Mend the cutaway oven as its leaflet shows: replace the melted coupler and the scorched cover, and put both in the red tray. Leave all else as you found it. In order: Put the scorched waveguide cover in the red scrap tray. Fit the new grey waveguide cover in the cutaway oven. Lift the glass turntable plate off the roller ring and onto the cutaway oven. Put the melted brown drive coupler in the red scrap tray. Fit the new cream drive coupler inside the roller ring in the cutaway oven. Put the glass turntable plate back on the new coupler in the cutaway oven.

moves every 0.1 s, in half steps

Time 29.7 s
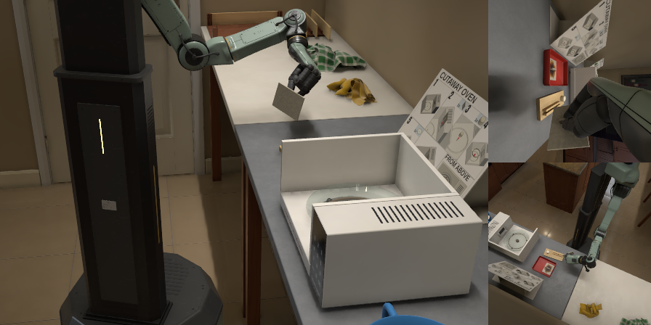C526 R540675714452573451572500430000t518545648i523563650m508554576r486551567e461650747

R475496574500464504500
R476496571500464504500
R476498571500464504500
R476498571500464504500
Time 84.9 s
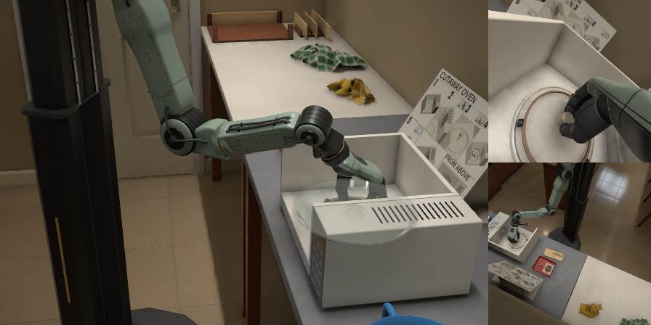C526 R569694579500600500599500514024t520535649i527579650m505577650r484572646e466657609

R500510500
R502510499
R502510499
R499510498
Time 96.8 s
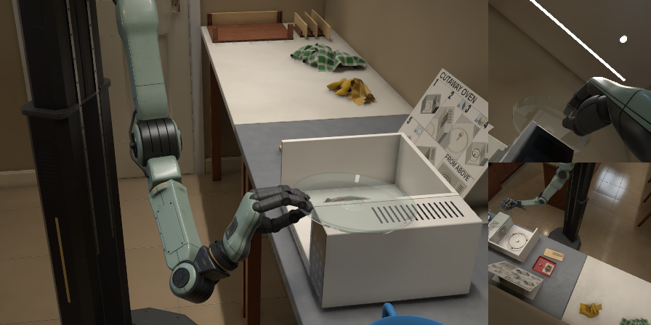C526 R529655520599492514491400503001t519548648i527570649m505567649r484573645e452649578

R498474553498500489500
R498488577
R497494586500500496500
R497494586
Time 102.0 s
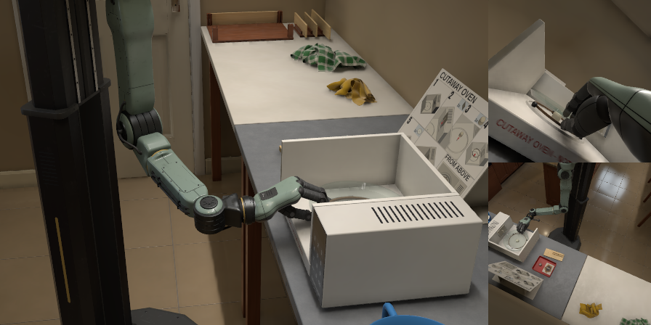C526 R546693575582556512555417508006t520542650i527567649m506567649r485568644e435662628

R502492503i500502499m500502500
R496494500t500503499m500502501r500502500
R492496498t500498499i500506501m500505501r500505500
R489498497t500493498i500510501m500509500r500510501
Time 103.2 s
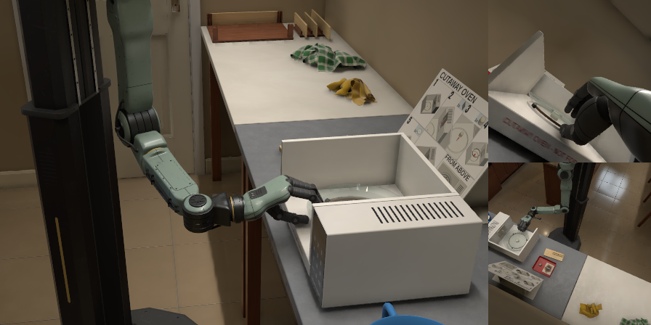C526 R539692574582556512556417508025t519534648i527578649m505577649r483579646e434662631

R467488497
R460478496
R449470494499500503500t500495500i500505500m500505500r500505500
R437466494t500492500i500509500m500508500r500508500
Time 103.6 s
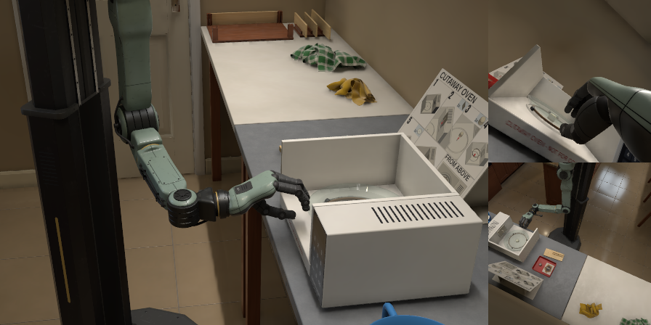C526 R530687573581557511556418508026t519533648i527579649m505579649r483579646e433662635

R429466492500500504500t500489500i500511500m500511500r500511500
R423464489499500506500t500488500i500511500m500511500r500511500
R423464489499498506500t500490500i500510500m500510500r500510500
R425466490500498504500
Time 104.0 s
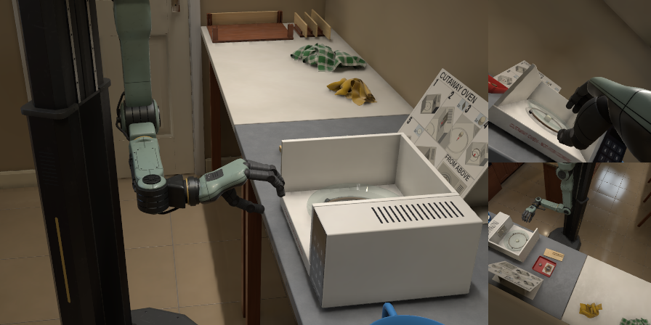C526 R513679571580560511559420509053t519520648i527592649m505593649r483593646e434661640

R446474493500500504500
R476488496
R496498500
hold
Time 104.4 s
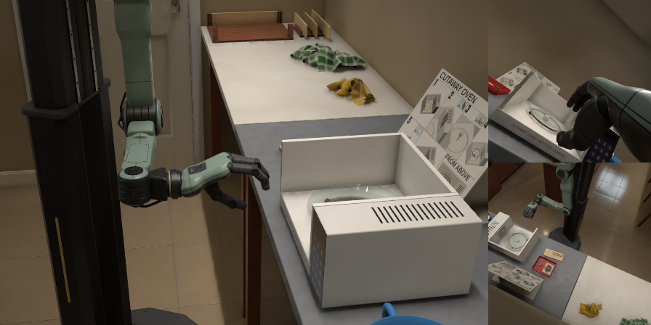C526 R506676570579561510560421509059t519517648i527596649m505596649r483596646e436661641

hold
hold
hold
hold
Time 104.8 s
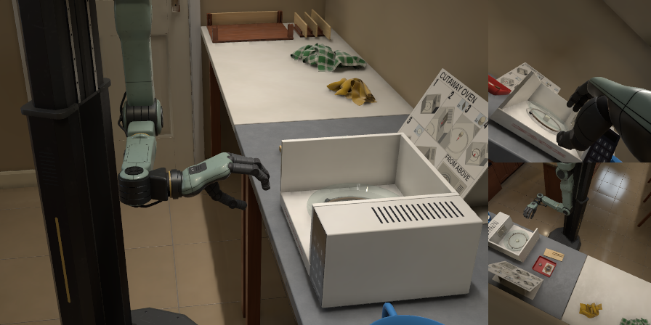C526 R506676570578561511560421509060t519517648i527596649m505596649r483596646e436661641

hold
hold
hold
hold
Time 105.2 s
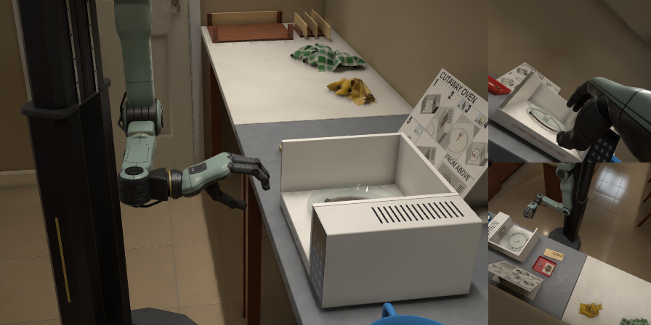C526 R506676570578561511561421509060t519517648i527596649m505596649r483596646e436661641

done
